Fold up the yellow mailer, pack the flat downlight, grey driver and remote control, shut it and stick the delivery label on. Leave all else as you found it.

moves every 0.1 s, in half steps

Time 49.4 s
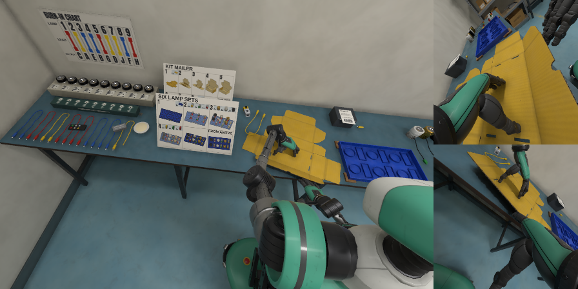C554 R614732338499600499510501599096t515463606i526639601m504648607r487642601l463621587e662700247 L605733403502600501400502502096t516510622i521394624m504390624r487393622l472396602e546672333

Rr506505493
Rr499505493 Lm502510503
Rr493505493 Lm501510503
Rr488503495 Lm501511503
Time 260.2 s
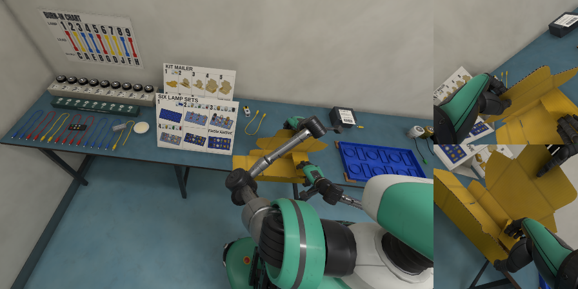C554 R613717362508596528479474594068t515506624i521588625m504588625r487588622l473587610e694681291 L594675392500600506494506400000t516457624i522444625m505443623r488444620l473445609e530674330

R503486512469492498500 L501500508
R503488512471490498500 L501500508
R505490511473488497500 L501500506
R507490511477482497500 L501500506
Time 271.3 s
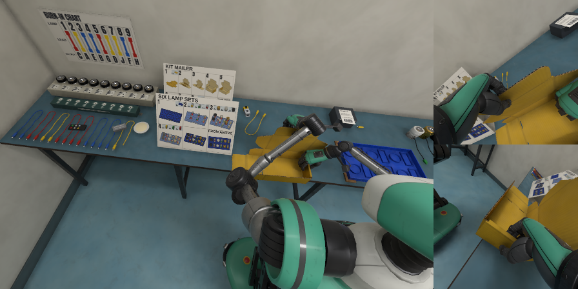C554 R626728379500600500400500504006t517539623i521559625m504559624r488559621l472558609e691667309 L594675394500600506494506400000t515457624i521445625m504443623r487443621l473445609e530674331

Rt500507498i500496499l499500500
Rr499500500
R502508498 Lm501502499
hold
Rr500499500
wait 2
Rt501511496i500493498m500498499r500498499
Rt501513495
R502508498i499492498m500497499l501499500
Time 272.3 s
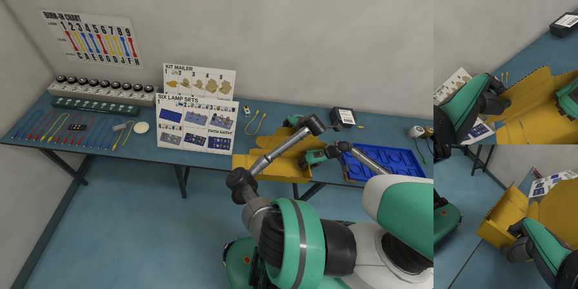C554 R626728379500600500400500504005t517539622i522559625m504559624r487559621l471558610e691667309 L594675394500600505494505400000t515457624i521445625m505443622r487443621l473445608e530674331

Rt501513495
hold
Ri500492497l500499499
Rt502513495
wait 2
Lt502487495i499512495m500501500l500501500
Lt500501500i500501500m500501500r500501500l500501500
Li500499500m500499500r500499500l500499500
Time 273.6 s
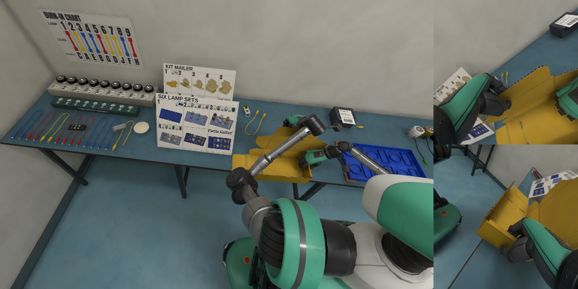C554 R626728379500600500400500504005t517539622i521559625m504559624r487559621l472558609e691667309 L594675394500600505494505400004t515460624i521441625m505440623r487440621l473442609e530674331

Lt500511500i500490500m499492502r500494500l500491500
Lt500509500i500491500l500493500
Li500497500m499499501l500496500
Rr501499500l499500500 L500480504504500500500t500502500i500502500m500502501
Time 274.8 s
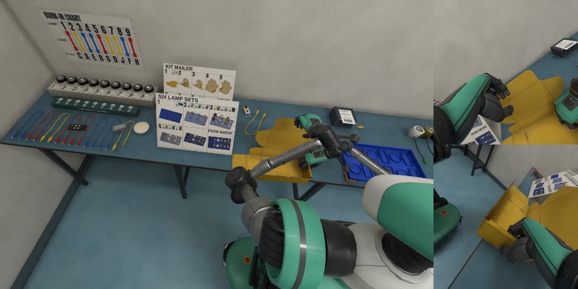C554 R626728379500600500400500504005t517539622i521559625m504559624r488559622l471558609e691668309 L598658384503596529490529405023t515472624i521434625m504434625r487434621l473432609e529674330

L534558447516504498500
L538570453514504498500
L538574453514502498500
L538574451516502498500
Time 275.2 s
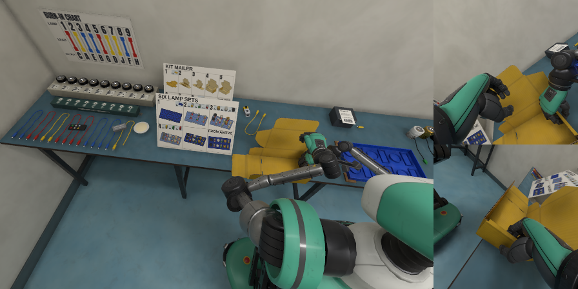C554 R627728379500600500400500504005t517539622i522559625m504559624r488559622l472558609e691668309 L606672372505591542488542410023t515472624i521434625m504434625r487434621l473432609e526681323

L538574451516502498500
L537574455514502498500e496520470
L535574461512502499500
L534576469510502499500
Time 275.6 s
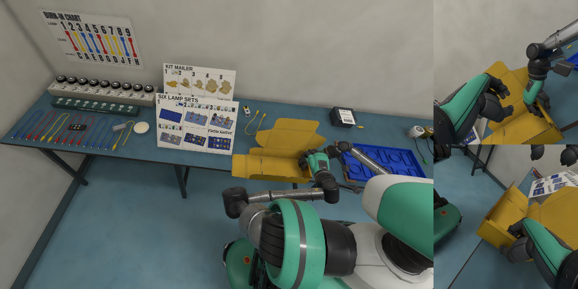C554 R627728379500600500400500504005t517539622i522559625m504559624r488559622l472558609e691667309 L614687363507585551488552415023t515472624i521434625m504434625r487434621l473432609e525686317

L536580479508502499500
L536582485506502499500
L535584488506500499500e520516483
L525572491
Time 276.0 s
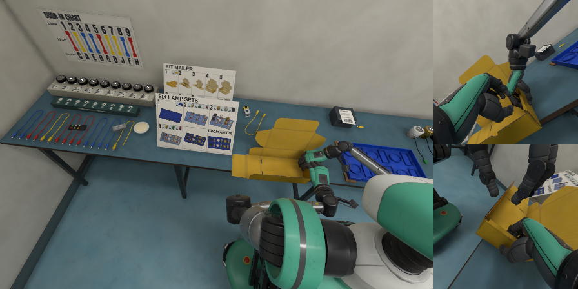C554 R626728379500600500400500504005t517539622i522559625m504559624r488559622l472558609e691668309 L621705359508583556488557418023t515472624i521434625m504434625r487434621l473432609e529690311

L510550497502500498500
L502536500
L498532500
L500524500
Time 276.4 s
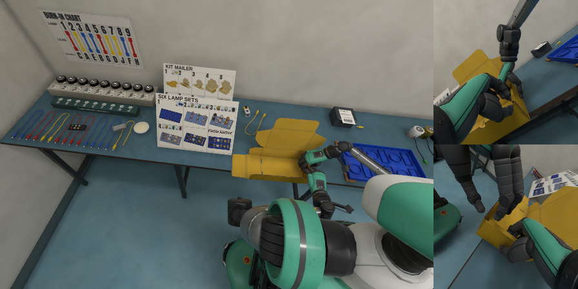C554 R626728379500600500400500504005t517539622i522559625m504559624r488559622l472558609e691668309 L623714358509582557488557419023t515472624i521434625m504434625r487434621l473432609e529691309

hold
hold
hold
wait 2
L498498500
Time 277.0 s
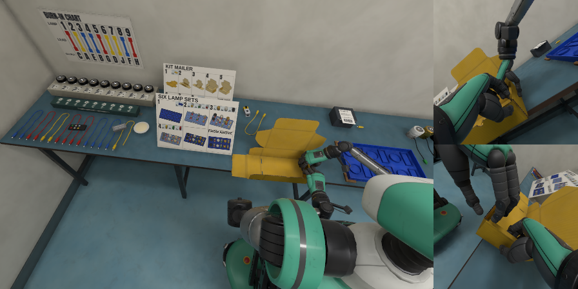C554 R627728379500600500400500504005t517539622i522559625m504559624r488559622l472558609e691668309 L623715358509582557488557419023t515472624i521434625m504434625r487434621l473432609e529692309

hold
hold
hold
L499504504
L497508508
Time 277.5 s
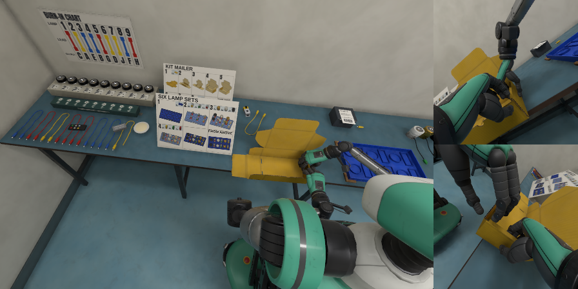C554 R627728379500600500400500504005t517539622i522559625m504559624r488559622l472558609e691668309 L622715359509582557488557419023t515472624i521434625m504434625r487434621l473432609e529692309

L499506510
L501502510
L501500510
L501500510
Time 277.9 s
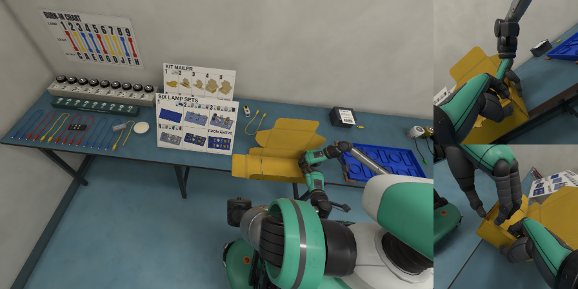C554 R627728379500600500400500504005t517539622i522559625m504559624r488559622l472558609e691668309 L622716361509582557488557419023t515472624i521434625m504434625r487434621l473432609e529691309

L499500510
L499500510
L499500508
Lt500498500
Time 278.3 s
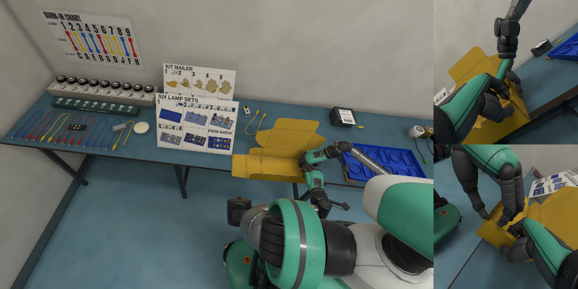C554 R627728379500600500400500504005t517539622i522559625m504559624r488559622l472558609e691668309 L622716362509582556488557419024t515474624i521434625m504434625r487434621l473432609e529691310

L500500504
hold
Lt500497500
L500506504
L500510504
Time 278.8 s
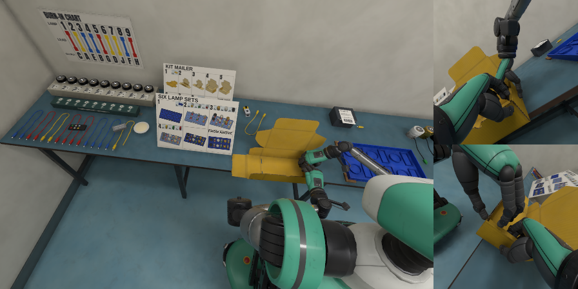C554 R626728379500600500400500504005t517539622i522559625m504559624r488559622l472558609e691668309 L623716362509582557488557419024t515473625i521434625m504434625r487434621l473432609e529691310

L500510502t500497500
L498510502
L498510502
L499512504500500502500i500501500
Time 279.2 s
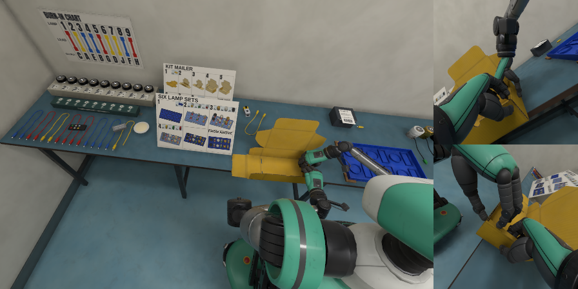C554 R627728379500600500400500504005t517539622i522559625m504559624r488559622l472558609e691668309 L623717362509582557488558419023t515471625i521433625m504434625r487434621l473432609e529691309

L499512504
L499514504
Rt503514495m501496498r499499500l502499500 Li500502500
R500510498 L499516504t500499499i500503500
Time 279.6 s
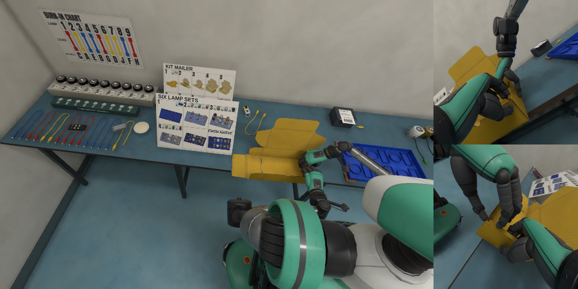C554 R627728379500600500400500504005t517539622i522559625m504559624r487559622l472558609e691668309 L623717362509581558488558420023t515471625i521433625m504434625r487434621l473432609e529691309

hold
Li500504500
hold
Rm500497499r500498499l499500500
Lt500499500i500504500
Lt500500501i500505500
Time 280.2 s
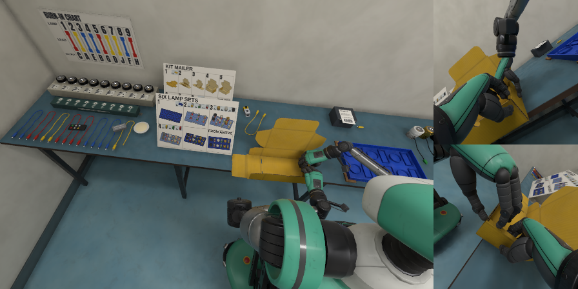C554 R626728379500600500400500504005t517539623i522559625m504559624r486559622l472558610e691668309 L623717362509581558488559420023t515472624i521433626m504434625r487434621l473432609e529691309

Rt503517493i499491497m500496498l500499500 L499512504t500503500i500502500m500497500r501497501l500497500
R500508498t504527486i499485494m500493496r501497499l501498500 L498498500t500510500i500495500m500491500r501491501l500491500
R500506498t504528486 L499478494t500517499i500487499m500486500r500487500l501490500
Rt504528485i498484494m500492497 L500460488t500518500i500479499m500484500r500484500l500484500
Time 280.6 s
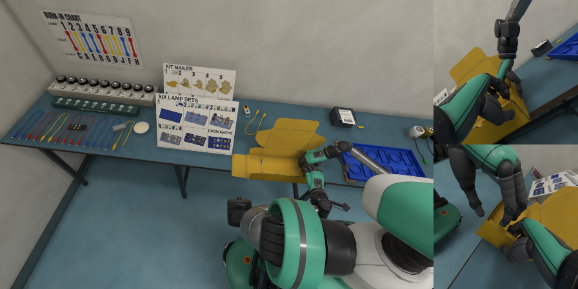C554 R627728379500600500400500504004t518540622i523559625m504559624r487559621l472558610e691668309 L623714361508582557488558419046t515485624i521424626m504423625r487423622l473422609e529692309

R500504496i498485494l500499499 L500452484t500517500i500480499m500483500r500484500l500484499
L500452482t500516500i500483500m500483500r500482500l499485497
R502504500i498484494 L496454484t500516500i500485500m500483500r500485499l500487495e501496508
R512504500 L473462491492498499500t500515499i500489500m500485500r500487500l499488494
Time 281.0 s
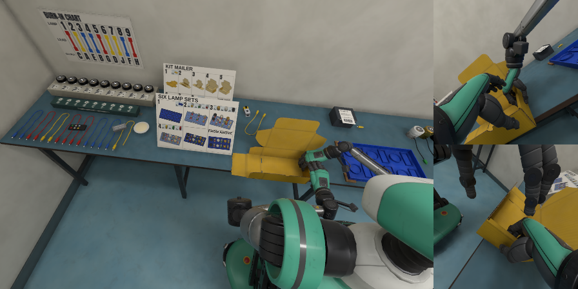C554 R626728378500600500400500503004t518541622i522559625m503559624r487558621l472558609e691668309 L622706358508582557488557419086t515504625i521402626m504403626r487403622l472403606e529691310

R520504499500498498500 L447470499484498498500i500492499r500492500l500493496
R526504499500496498500t503527486i499482492r500497499l501499500 L434478500481498496500r500494500
R528504499 L434480502481496496500l500499500e441482495
R530504498500498500500 L434480502479496497500
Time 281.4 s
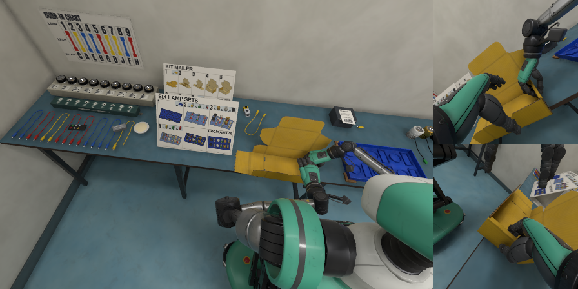C554 R632728378500600500400500501003t519541622i523560625m503558624r487557621l473557609e693667308 L608700357510589545491545411096t515512623i521394624m504394626r487394622l472396602e519688309

R530504500500496500500 L436476502479496497500
R530504500 L436476502482496498500
R528504500 L436480506482498498500
R528504499500496500500 L442496519481500496500e443464495
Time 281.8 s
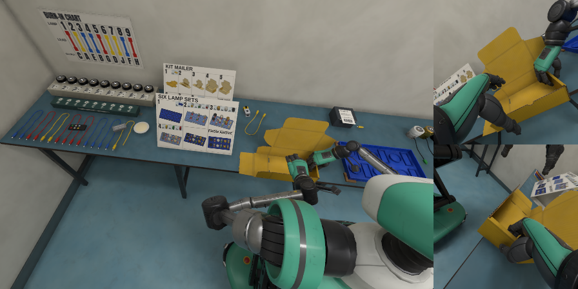C554 R637728378500600500400500499003t519541622i523560625m503558624r487557621l473557609e695667307 L594696358511594532493533406096t515513623i521394624m504394626r487393622l472396602e507683307

R528504499 L452512532483502496500
R530504498500496498500 L459518539483504496500
R532504498 L459520539483504496500
R530504498500498498500 L457520540483504494500
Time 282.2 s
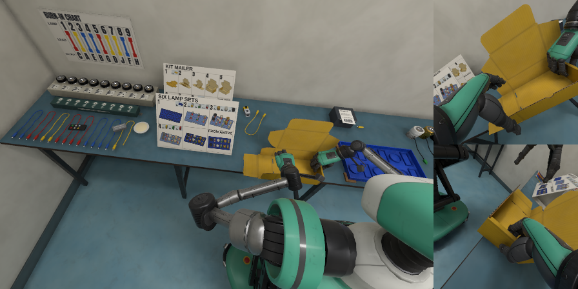C554 R643728378500600500400500497003t519541622i523560625m503558624r487557621l473557609e696666306 L585700365515597519492521403096t515513623i521394624m504394626r487393622l472396602e496676306

R528504499500496500500t501526487i498482493l499499500 L454520538483504494500
R530504498 L454518538483504496500
R530504498500496500500 L454516538483504496500
R530504498 L457518540485504496500
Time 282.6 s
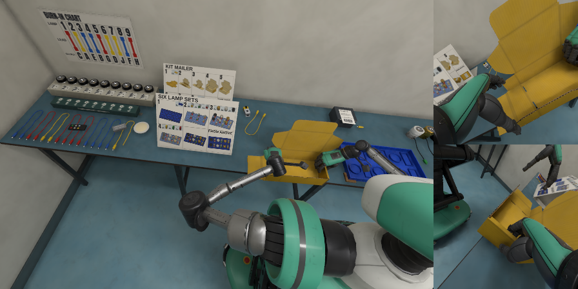C554 R648728377499600500400499494003t519541622i523560625m503558624r487557621l472556609e698665305 L577704372518598508489510401096t515513623i521394624m504394626r487393622l472396602e489668304

R526504499500496498500 L458518537485504496500
R518504500 L475512523
L491504509498500498500
R504504500
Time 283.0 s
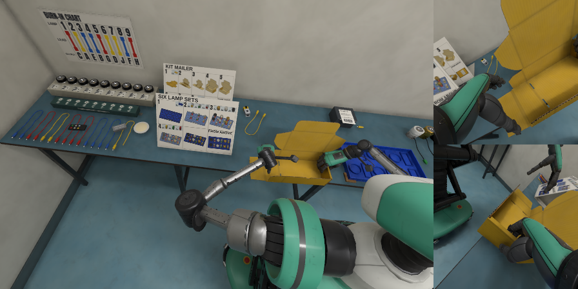C554 R651728377500600500400500493003t519541622i523560625m503559624r487557621l472556609e699665305 L571706376520598501487504401096t515513623i521394624m504394626r487393622l472396602e487665304

hold
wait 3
Rt500526487i497482493 L502502498
hold
L502500500
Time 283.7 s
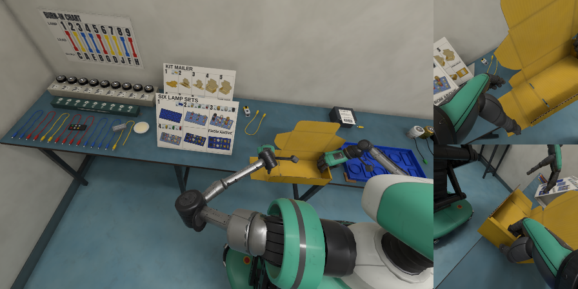C554 R651728377500600500400500493003t518541622i523560625m503559624r487557621l472556609e699665305 L571707376521598501488504401096t515513623i521394624m504394626r487393622l472396602e487665304

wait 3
Li500499500
Lt501505498i500494497m500497498r500499499l500499500
Lt499513494i500486492m500489494r500493496l499496498
Lt499518489i500481487m500483489r500488493l499491493
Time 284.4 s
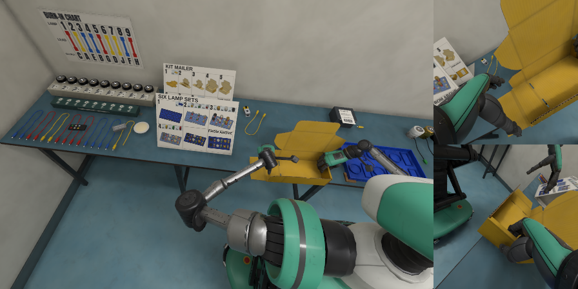C554 R651728377500600500400500493003t518541622i523560625m503559624r487557621l472556609e699665305 L571706376521598501488504401096t515518621i521389622m504390623r487391620l472395602e487665304

Lt501518486i500481485m500484488r500481487l498483486
Rt499526486i497481492m501492496 Lt500511489m500489490r500487490l498483484
Lt500505494m500492493r500492493
Lr500494495
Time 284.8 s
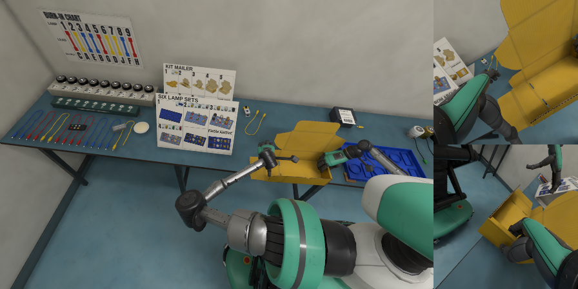C554 R651728377500600500400500492003t517541622i520560625m504559624r487557621l472556609e699665305 L571706376521598501488504401096t515536607i521371608m504372610r487374608l470376585e487665304

Rt500525487i500479492
Ll500499499
R502502502
R502500500i498481492
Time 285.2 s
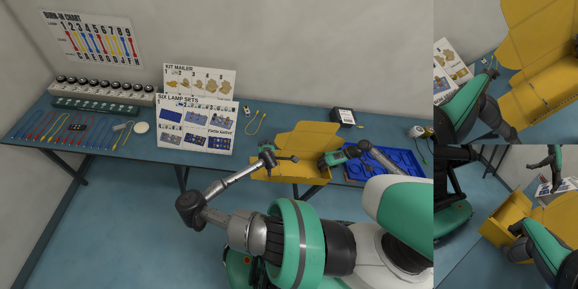C554 R651728377500600500400500493003t518541622i523560626m504559624r487557621l472556609e699665305 L571706376521598501488504401096t515536606i521370607m504370608r487369605l469375583e487665304

hold
R500500498500498500500
R500500498500496500500
R502500498500496500500
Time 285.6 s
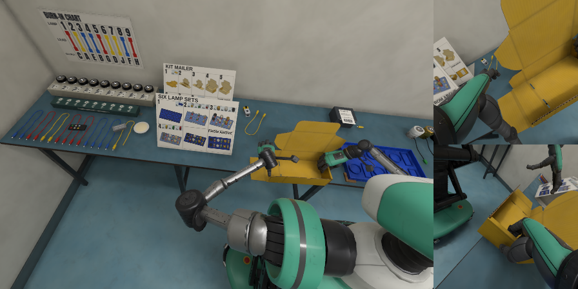C554 R651728377500600500400500492003t518541622i523560626m504559624r487557621l472556609e699665305 L572706376520598501488504401096t515536606i521370607m504370608r487369605l469375583e487665304

R502500498500496500500
hold
R500500498
hold
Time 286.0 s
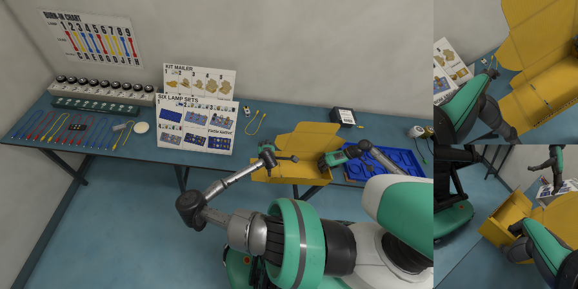C554 R652728377500600500400500490003t518541622i523560626m504558624r487557621l472556609e699665305 L572706376520598501488504401096t515536606i521370607m504370608r487369605l469375583e487665304

hold
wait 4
R498500498
hold
hold
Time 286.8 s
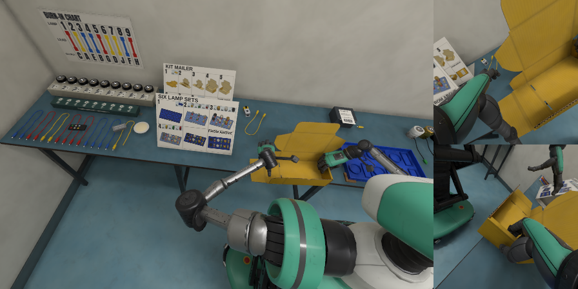C554 R651728376500600500400500490003t518541622i523560626m504558624r487557621l472556609e699665304 L572707376520598501488504401096t515536606i521370607m504370608r487369605l469375583e487665304

hold
R500506500
R500510500
R500512500
R500516500
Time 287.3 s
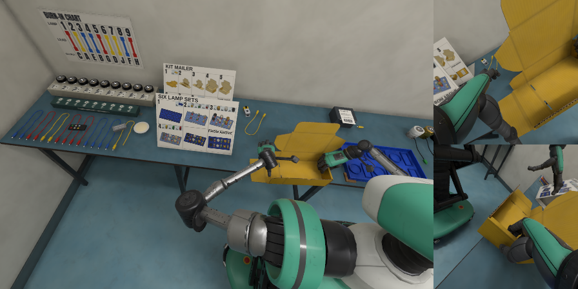C554 R651728376499600500400499490003t518541622i523560625m504558624r487557621l472556609e698665305 L571706376520598501488504401096t515536606i521370607m504370608r487369605l469375583e487665304

hold
R502516500
R502518500
Rt498526487i497481492
hold
Rt501526487m501494498r501497499
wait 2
L503514512496504499500
L507528521492510497500
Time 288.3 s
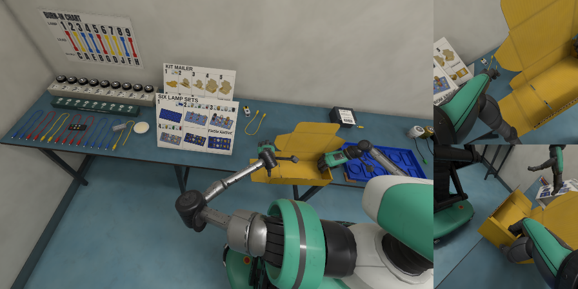C554 R651728377499600500401499490003t518541622i522560625m505558624r487557621l472556609e698665305 L571707376521598501487504401096t515536606i521370607m504370608r487369605l469375583e487666304

L507534525490512497500
L505534524492512497500
L505534524491512495500e510502515
L505534524491510495500
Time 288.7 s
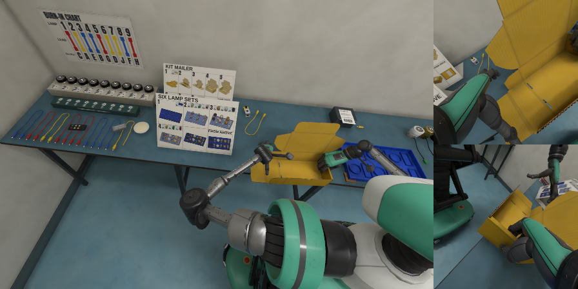C554 R651728377499600500401499490003t518541622i522560625m505558624r487557621l472556609e698665305 L573715381523597491477497403096t515536606i521370607m504370608r487369605l469375583e490667307

L506534517496506499500
L511534507
L510534501502500500500
L510534501
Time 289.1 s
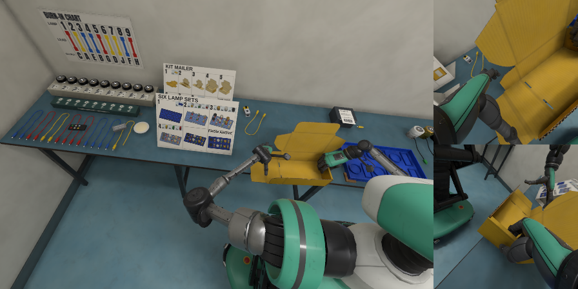C554 R651728377499600500401499490003t518541622i522560625m505558624r487557621l472556609e698665305 L575722382524597489475495403096t515536606i521370607m504370608r487369605l469375583e493670308

L510532503
L508530501502498500500
L507520491
L505508479502496500500
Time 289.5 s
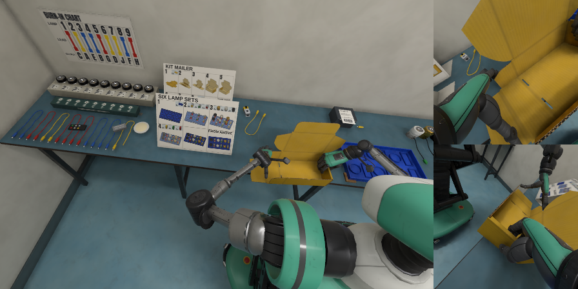C554 R651728377499600500401499490003t518541622i522560625m505558624r487557621l472556609e698665305 L576727382524597490475496403096t515536606i521370607m504370608r487369605l469375583e494673307

L505500475500494500500
L505500475500494500500
L508502483500492500500
L511504491500488500500
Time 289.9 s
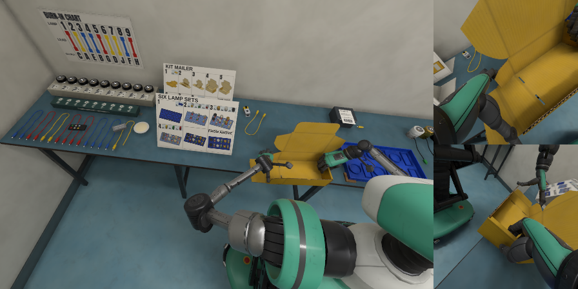C554 R651728377499600500401499490003t518541622i522560625m505558624r487557621l472556609e698665305 L577727377525597492480497402096t515536606i521369606m504370608r487369605l469375583e493673304

L514504496500484500500
L516504498500484500500
L516504498500484500500
L516502496502486500500t503500500i501502501
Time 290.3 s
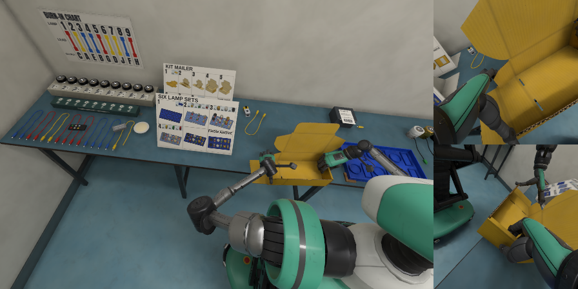C554 R651728377499600500401500490003t518541622i522559625m505558624r487557621l472556609e698665305 L579728376526597495490498400096t511536606i521369606m504370608r487369605l469375583e496677303

L512502499502490500500t506500500
Lt508500501i501501501
Lt509500501
Lt511500501
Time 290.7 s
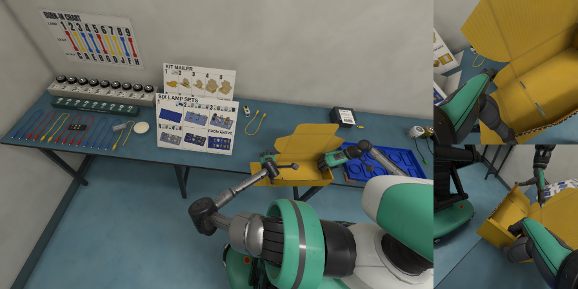C554 R652728377500600501401500490004t518540622i522559625m505558624r487557621l472556609e698665305 L580728376526596497495498400096t509536606i521371607m504370608r487369605l469375583e497678303

Lt511500500
L508502501t511500500
Lt510500501i500499500
Lt510499501
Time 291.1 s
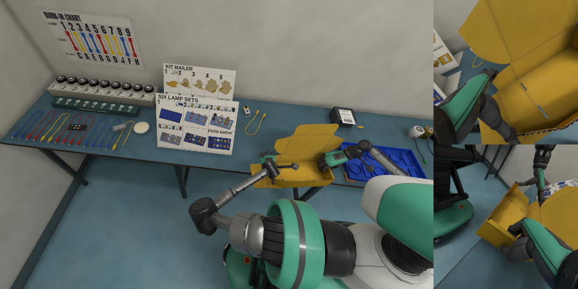C554 R652728377500600501401500489004t517540623i522558625m505558624r487558621l472557609e698665305 L581728376526596497495498400096t514537605i522371608m504370608r487369605l469375583e497678303

R498518498 Lt509499501i499500499
hold
hold
hold
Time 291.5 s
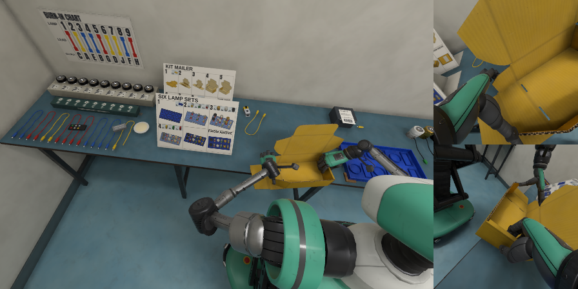C554 R652728377500600501401500489004t517539623i522557625m505558624r487558621l472557609e698665305 L581728376526596497495499400096t517537606i521371607m504370608r487369605l469375583e497678303

Lt506499500
Lt502497503i500502503m500503503r500503503l501503503
L506496501498496500500t499491507i500508507m500508507r500509507l502507508
L508492501t499488510i500511510m500512510r500513510l502509510
L506490503500494502500t500490508i500512509m500512509r500512509l501508508
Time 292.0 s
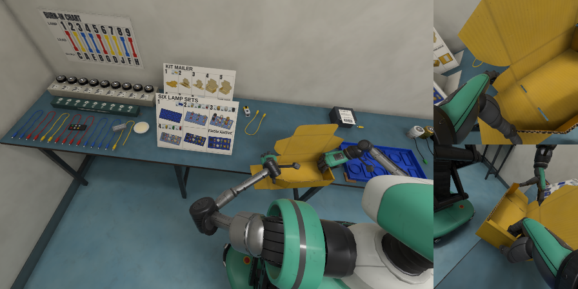C554 R652728377500600501401500489004t517539623i522557625m505558624r487558621l472557609e698665305 L581726375526596497497498400096t513528614i521379615m504380617r487380613l471383592e497678303

L506492503t502493505i500513508m500512508r500512508l501510508
L506496501500494500500t503495503i500499498m500505503r500505503l500505504
L506498499500492500500t503495503m500505503r500505503l500505504
L506500499500490500500t501501501i501503502m500501500r500504502l500505504
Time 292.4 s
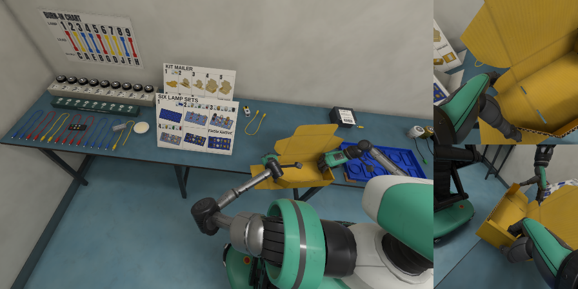C554 R652728377500600501401500489004t517539623i522557625m505558624r487558621l472557609e698665305 L582726375526597498501498400096t514522618i521382616m504388622r487388619l472390598e499680303

L506502499500490500500t501499499i500510505m500502500
L506502501500490500500t502491502i500514506m500504500r500502501
L506502501500492500500t502487504i499508503
Lt502486505i500507504m500507503r500502501l500501501
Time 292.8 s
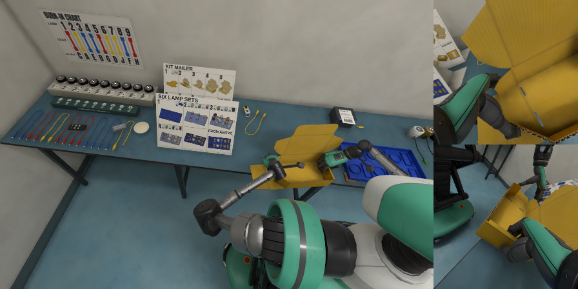C554 R652728377500600501401500489004t517539623i522557625m505558624r487558621l472557609e698665305 L583725375526596501508499400096t514514621i520393622m504393623r488392621l472394601e501681303

Lt501488503i500506503r500504501l500503502
Lt500488503i500509505m500507503r500507501l500505503
Li500509503m500507501r500509500l500506503
L500502502t500496501i500508502m500507500r500509500l500507503
